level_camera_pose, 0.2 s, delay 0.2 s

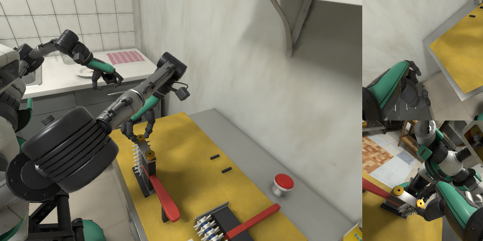R -99 395 450, 0 100 0, -89 0 -46, 18, tips 16 30 124, 25 63 126, 6 63 125, -10 43 56, -22 42 51. L -278 403 742, 0 100 0, -87 0 -49, 28, tips 16 -17 107, 16 -77 107, 6 -44 74, -10 -40 66, -22 -39 60. Base. Camera 613, 3 59 81, 100 -6 0
R475599363500600500411500454018t500500500i500500500m500500500r500500500l500500500 L431601435500600500413500451028t500500500i500500500m500500500r500500500l500500500 B500500500

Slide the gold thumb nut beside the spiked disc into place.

R475599363500600500408500460002t502531487i496482493m499487495l501499500 L430601436500600500413500451028i500501500r500500499
